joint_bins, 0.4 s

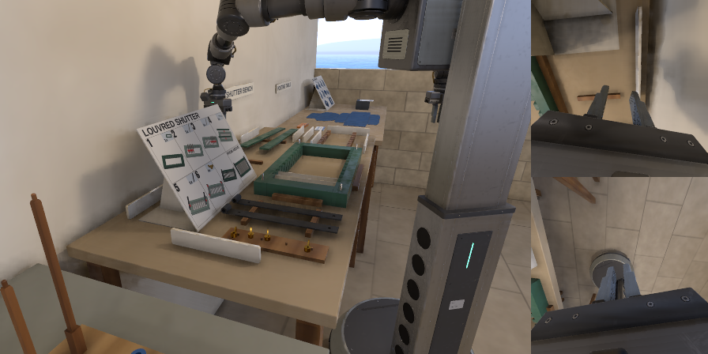R joints 79 43 -104 112 -73 -15 -12, 439 -289 159, 0 0 -100, -18 -98 0, 15. L joints 86 64 -120 63 -61 12 45, 451 652 154, -4 1 -100, 74 68 -2, 38. Torso joints 942. Base. Camera -824 677 446, 92 -15 -37, -17 -99 0

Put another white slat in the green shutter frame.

128 128 128 128 128 128 128 34 119 136 128 122 152 118 164 87 128 128 128 128
